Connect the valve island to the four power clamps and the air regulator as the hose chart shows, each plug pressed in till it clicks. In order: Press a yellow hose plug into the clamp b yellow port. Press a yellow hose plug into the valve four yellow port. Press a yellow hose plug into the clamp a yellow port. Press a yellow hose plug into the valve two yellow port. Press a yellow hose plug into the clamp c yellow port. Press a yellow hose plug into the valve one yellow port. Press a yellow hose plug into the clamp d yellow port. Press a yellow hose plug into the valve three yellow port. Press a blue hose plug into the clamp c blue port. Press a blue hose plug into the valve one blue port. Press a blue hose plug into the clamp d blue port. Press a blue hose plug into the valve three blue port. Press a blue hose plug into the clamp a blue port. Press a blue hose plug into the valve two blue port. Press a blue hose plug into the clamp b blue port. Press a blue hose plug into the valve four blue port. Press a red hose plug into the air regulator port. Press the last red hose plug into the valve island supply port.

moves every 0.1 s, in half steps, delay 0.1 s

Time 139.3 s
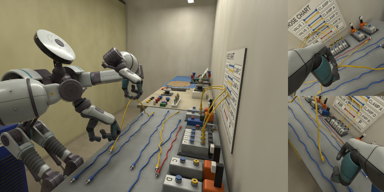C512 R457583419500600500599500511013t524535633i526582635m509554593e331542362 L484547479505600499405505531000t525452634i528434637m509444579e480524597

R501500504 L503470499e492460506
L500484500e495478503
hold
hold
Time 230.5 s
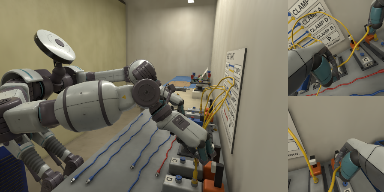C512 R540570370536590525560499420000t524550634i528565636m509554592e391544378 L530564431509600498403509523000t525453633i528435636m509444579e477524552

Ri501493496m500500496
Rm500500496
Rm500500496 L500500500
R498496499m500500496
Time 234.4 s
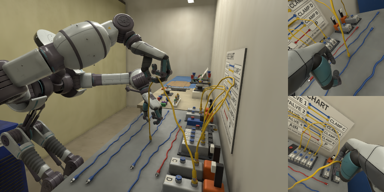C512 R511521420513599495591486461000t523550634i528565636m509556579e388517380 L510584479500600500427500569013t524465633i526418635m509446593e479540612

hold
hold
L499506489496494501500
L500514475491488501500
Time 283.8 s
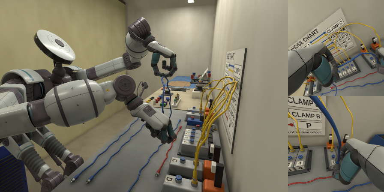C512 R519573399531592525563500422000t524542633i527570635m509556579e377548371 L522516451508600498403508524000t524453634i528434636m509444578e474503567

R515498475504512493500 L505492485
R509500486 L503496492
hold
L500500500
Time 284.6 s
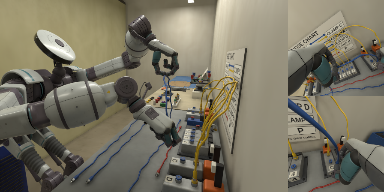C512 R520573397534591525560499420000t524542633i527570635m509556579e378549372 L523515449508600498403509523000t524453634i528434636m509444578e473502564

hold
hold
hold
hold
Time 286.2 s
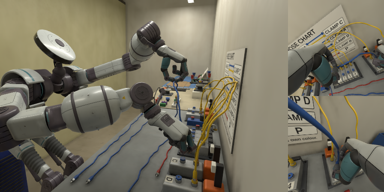C512 R534579394533591524559500420000t524542633i527570635m509556579e389551377 L534523447508600498403508523000t524453634i528434636m509444578e474506561

R500514500500500500500 L509506497
R500512500 L507504498
R500510500 L506504500
R500508500 L506504500
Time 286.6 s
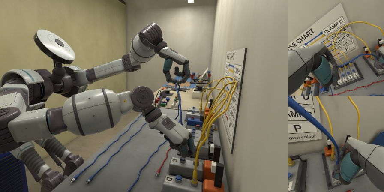C512 R534582394533591524560500420000t524542633i527570635m509556579e389553378 L536524447508600498403508523000t524453634i528434636m509444578e474507560

R500506500e498498499 L504504499
R500506500e498496499 L504502499
Rt502510496i502490494e500500500
hold
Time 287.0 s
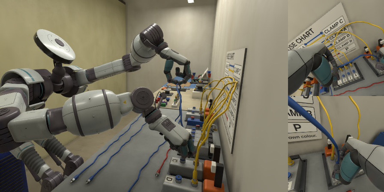C512 R534582394533591524560500420000t524542633i527570635m509556579e389552377 L536524447508600498403509523000t524453634i528434636m509444578e475507560

hold
L500500500
R499504502t502511495i502488493
R499506502t502513495i502487493
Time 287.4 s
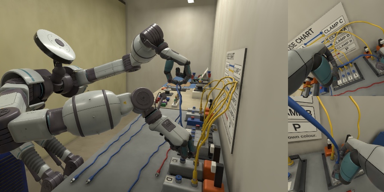C512 R534583394533591524560500420000t525543633i527570635m509556579e389552377 L536524447508600498403509523000t524453634i528434636m509444578e475507560

R499510502
R499514502
R499520502i503486492
R499524502
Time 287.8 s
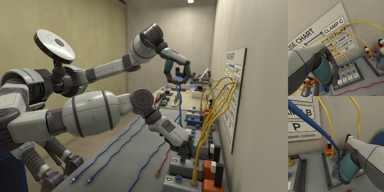C512 R534584394534591524560499420000t525543632i528570635m509556579e388553377 L536524447508600498403509523000t524453634i528434636m509444578e475507560

R501526503
R501526503
R501524503
R501522503
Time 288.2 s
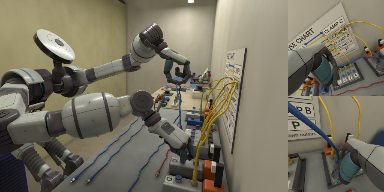C512 R534585394534591524559499420000t526543632i529570635m509556579e388554377 L536524447508600498403509523000t524453634i528434636m509444578e475507560

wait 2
R501514503
R501506503
R501500503
R501496503
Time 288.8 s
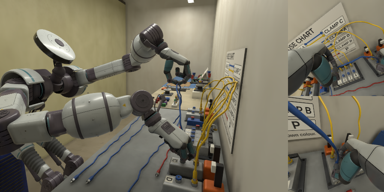C512 R534585394533591524559500420000t525543632i529570635m509556579e388554377 L536524447508600498403509523000t524453634i528434636m509444578e475507560

R501496503
R501496503
hold
hold
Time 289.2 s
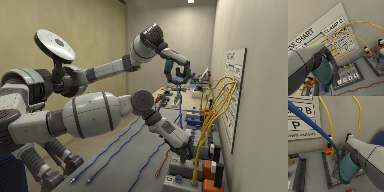C512 R534584394533591524560500420000t525543633i529570635m509556579e388554377 L536524447508600498403509523000t524453634i528434636m509444578e475507560

R503486505t501506498i500492496e504484499
R506472508t501500500i500499500e508482503
R511454512t500499500i500501500e516480508
R515444518t501499499
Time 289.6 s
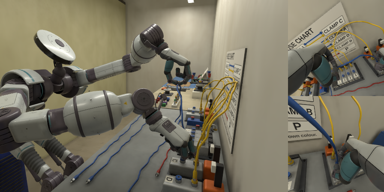C512 R535581395533591524560500420000t525543633i528570636m509556579e390551378 L537525446508600498403508523000t524453634i528434636m509444578e475507560

R513454517t500497500i500505500m500499503
R513468513t500495500i499507500m500500507
R509484505t499497500i498506499m500500507
Ri498503500m500500507
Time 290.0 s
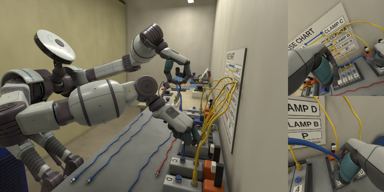C512 R538572399533591524560500420005t525540633i528575636m509555583e394548380 L536524447508600498403509523000t524453634i528434636m509444578e475507560

Rm500500507
Rm500499506
Rm500499504
Rm500499502
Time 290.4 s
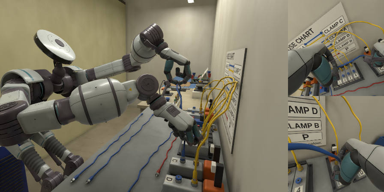C512 R538571399533591524560500420007t524539633i526577635m509555592e394548380 L536524447508600498403509523000t524453634i528434636m509444578e475507560

Rt500502501i500498500 L500502500i502508495
Rt500505500i500495500 L499506502t501491496
L498514506t501492496i502507496
Rt500504500i501495500 L497526509i501507496
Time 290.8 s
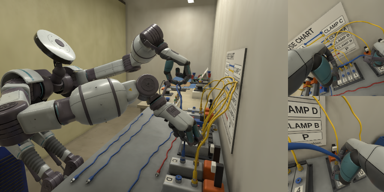C512 R538572399533591524560500420002t524542633i527574636m509554592e394548380 L536525447508600498403509523000t524453634i528434636m509444578e475508561

Rt500503500i501495500 L494536511e507512523
Ri501495500 L493548515
R500498500t500503500i500495500 L490556518
Rt500504500i500495500 L489570521t501493496
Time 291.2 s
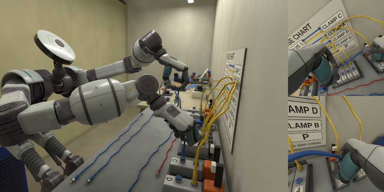C512 R538571399533591524560500420000t524545633i528568636m509554592e394548380 L535536450509600498403509523000t524453634i528434636m509444578e477513567

R497500501t500504500i500495499 L487578525
R497500501t500504500i501495499 L487582525e513538542
Rt500505500 L487578525e510536539
R498496499 L489566521e507530536
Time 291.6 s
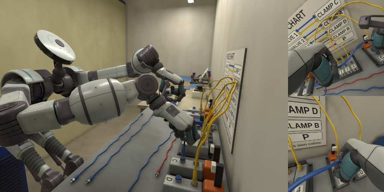C512 R538571399533591524560500420000t524548634i528564636m509554592e394547380 L532551455509600498403509523000t524453634i528434636m509444578e480521575

R497498501t500506499 L490562518499502502500
R497496501t500506499 L493546515
R497496501t500502498i500498498 L494538513
R498496499t501504497i501496497m500500499 L496520507
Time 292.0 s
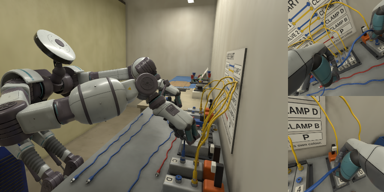C512 R537571399533591524560500420000t523550635i528565637m509554592e394547380 L530563459509600497403509523000t524453634i528434636m509444578e481527580

Rt501506496i501493495m500500496
Rt502508496i502492495
Rm500500496
Rm500500496
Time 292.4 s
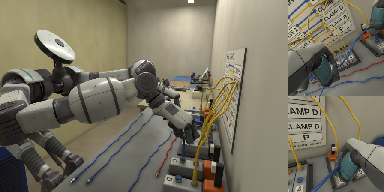C512 R537570399533591524560500420000t524550634i529564636m509554589e394547380 L530565459508600497403509523000t524453634i528434636m509444578e481528581

Rm500500496
Ri500493496m500500496
Rm500500496
Rm500500496
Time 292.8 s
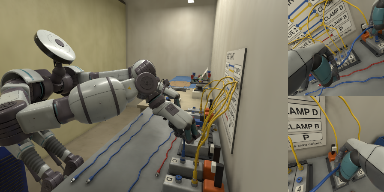C512 R537570399533591524560500420000t524550634i528564636m509554583e394547380 L530565459508600497403509523000t524453634i528434636m509444578e481528581

R499496502m500500496 L500496500i501506496
R497486508497498501500m500501497 L502488507t500499498i500499498m500501504
R494472513495494503500 L503480516500502500500t500507499i499490499m500502509
R489456520493492502500m500501499 L498478531502506501500t500512501i498485499m500501509
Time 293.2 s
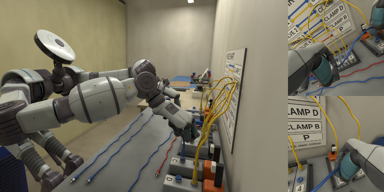C512 R537568400532592524560499420000t524550634i528564636m509555580e394546380 L530563460508600498403509523000t524453633i528433635m509445580e481527582

R487444525491490503500m500501499e505468504 L488482547501512503500t500513501i498485500m500500508e500490551
R485430531490488505500e507458504 L481490561501518503500t500507500i499492500m500500507e493498576
R483420539488486504500e508454507 L476498572501526504500m500500505e494508593
R480412548485484506500e511452510 L471508581502530507500e489518602
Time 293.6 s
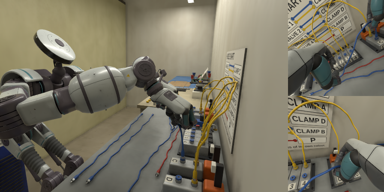C512 R534556405528594520567495426000t524550634i528564636m509556579e395538381 L527560471507600498406508534013t524465634i526418635m509446591e480527597

R475410555485480508500e515450513 L465512585502532507500e484522604
R473414563482478509500e516446516 L462514588502534507500e477520606
R467420567480478508500 L462520588504534508500
R464422575480476508500 L465532579502532507500
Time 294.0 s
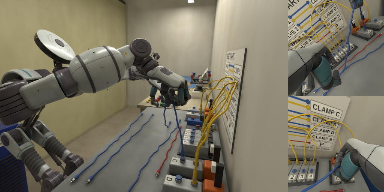C512 R528538417521597511577490437000t523550634i528564636m509556578e397527384 L520563489504600499417504556013t524465633i526418635m509446593e476531620

R465428573480478508500 L471548562502526507500
R469438566483480507500 L482560536503516505500
R475450555487482508500e511458518 L490566509
R480460542489486507500 L493560496499502502500e499522504
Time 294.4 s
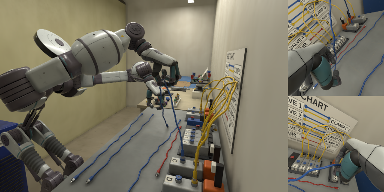C512 R520523432516599500587486452000t523550634i528564636m509556578e400519388 L514573500501600500427501568013t524465633i526418635m509446593e472539630

R483466532490490505500 L497546495
R487472527492492504500 L499530497
R491482520497494503500 L498522499
L499512497
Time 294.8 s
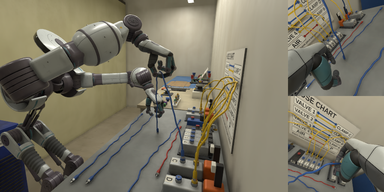C512 R517517438513599495591486460000t523550634i528564636m509556578e401514390 L514583499500600499427501569013t524465633i526418635m509446593e472542630

R498498499500500500500
R498498499
L499498502
hold
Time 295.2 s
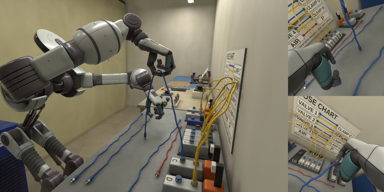C512 R517516439513599494591486460000t523550634i528564636m509556578e401514390 L514584499500600499427501569013t524465633i526418635m509446593e472542630

hold
L499498502
hold
hold
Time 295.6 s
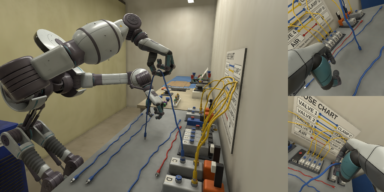C512 R517516439513599495591486460000t523550634i528564636m509556578e401514390 L514583499500600499427501569013t524465633i526418635m509446593e472542631

hold
hold
hold
hold
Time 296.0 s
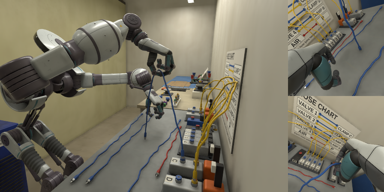C512 R517516439513599495591486460000t523550634i528564636m509556578e401514390 L514583499500600499427501569013t524465633i526418635m509446593e472542631

hold
hold
hold
hold
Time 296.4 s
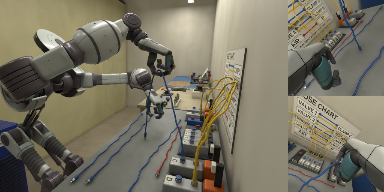C512 R517516439513599495591486460000t523550634i528564636m509556578e401514390 L514583499500600499427501569013t524465633i526418635m509446593e472542631

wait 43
L497504491496496505500
L492510478489490507500
L488516466484484509500
L484518461481480513500
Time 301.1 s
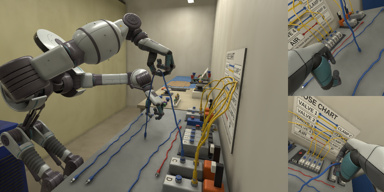C512 R517516439513599495591486460000t523550634i528564636m509556578e401514390 L512585495496600492423501563013t524465633i526418635m509446593e473545629

L481522456478478514500e506526487
L482524452476476515500e506528483
L481524451476476515500e505534485
L481522451476476515500
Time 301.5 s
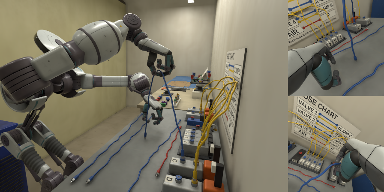C512 R517516439513599494591486460000t523550634i528564636m509556578e402514390 L509589485488596477414502551013t524465633i526418635m509446593e474551625

L480526453476476515500
L482522452477478513500
L479522451482482511500
L479520449487488506500e507526466
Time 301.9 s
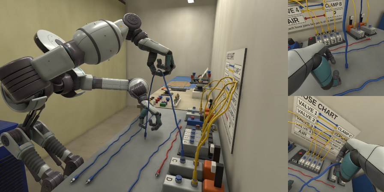C512 R517516439513599494591486460000t523550634i528564636m509556578e402514390 L504594474483589458406499535013t524465633i526418635m509446593e475561620

L484516459493494502500
L489510471
L494504485
L497500495
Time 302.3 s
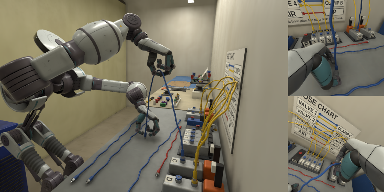C512 R517516439513599495591486460000t523550634i528564636m509556578e402514390 L501597465483587454405499532013t524465633i526418635m509446593e477563614

hold
hold
hold
hold
L500500500
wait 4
L500500500
hold
hold
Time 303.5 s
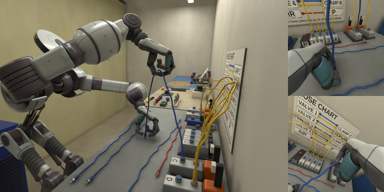C512 R517516439513599495591486460000t523550634i528564636m509556578e402514390 L501597465484587454405499532013t524465633i526418635m509446593e477563614

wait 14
L499500502t500498500i500501500
Lt500495500i500504501
L499500502
Li501505500
Li501506500
Li501506500
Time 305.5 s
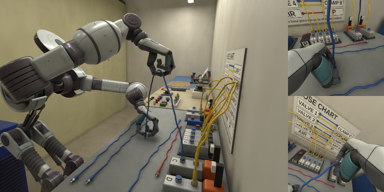C512 R517516439513599495591486460000t523550634i528564636m509556578e402514390 L501597465484587454405499532006t524460633i527424636m509446593e476563614

Lt500498500i501505500
Lt500497500i501505500
Lt500496500i501505500
Lt500500499i500501499
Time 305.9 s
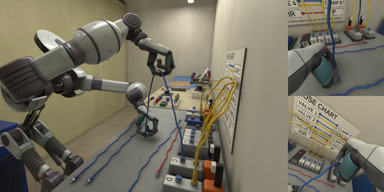C512 R517516439513599495591486460000t523550634i528564636m509556578e402514390 L501597465484587454405499532001t524459634i528430636m509446593e476563614

Lt500497497i500504497m500500499
Lt501492496i501507495m500501496
Lt502489495i502510494
Li502509495m500500496
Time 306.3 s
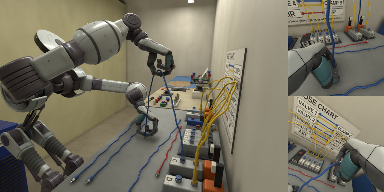C512 R517516439513599495591486460000t523550634i528564636m509556578e402514390 L501597465484587454405499532000t524458632i528430635m509447589e476563614

Li502510495m500500496
Lt501489496m500500496
Lm500500496
Lm500500496
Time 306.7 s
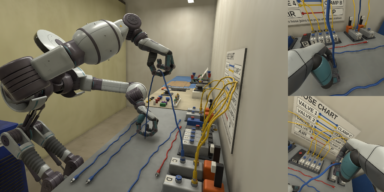C512 R517516439513599495591486460000t523550634i528564636m509556578e402514390 L501597465484587454405499532000t524457633i528430635m509446585e476563614

hold
Li501511494m500500496
hold
hold
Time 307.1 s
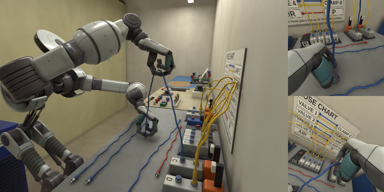C512 R517516439513599495591486460000t523550634i528564636m509556578e402514390 L501597465484587454405499532000t523457633i528430636m509446580e476563614

Lt503490495m500498498
hold
hold
hold
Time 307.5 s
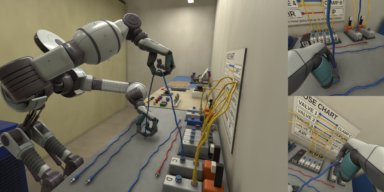C512 R517516439513599495591486460000t523550634i528564636m509556578e402514390 L501597465484587454405499532000t524458633i527430635m509444579e476563614

hold
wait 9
R509498499 L504486501500498500500
R516496495499498497500 L510468501500494500500
R523496495 L514452503500492500500
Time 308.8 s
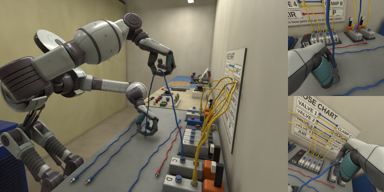C512 R519516438513599494591486461000t523550634i528564636m509556578e402514391 L502594466485587453404499530000t524458633i527430635m509444579e477562614

R528494492499498497500 L518440502500490500500e507466492
R537494491499498497500 L531430502500484500500e509456486
R541494491497496495500 L545430505500476500500e509458480
R546494488497496495500 L559448505500470500500e508470475
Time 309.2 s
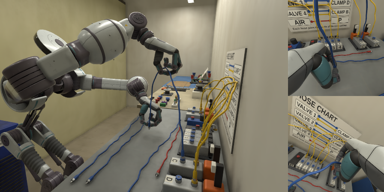C512 R526515436515599494591484463000t523550634i528564636m509556578e406514394 L509580466490587451402499518000t524458633i527430635m509444579e478554612

R551492486498496493500 L572470505501468498500e508482469
R558492486498496493500 L578486505503466499500e508486469
R561492482498498493500 L580492506501464498500e508490465
R556492485498498493500 L578494505501464498500e508488465
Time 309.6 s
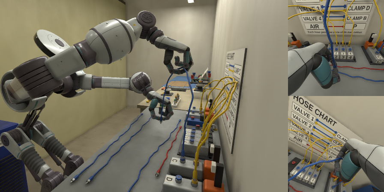C512 R539513433519598493592480466000t523550634i528564636m509556578e411513399 L526575468502587451400498493000t524458633i527430635m509444579e480551605

R549492487498496493500 L576496507501464498500
R544492489497496495500 L572494505501466496500
R540494488497498495500e513496517 L568494504501468496500
R532496492497498495500e512494515 L558496503501472498500
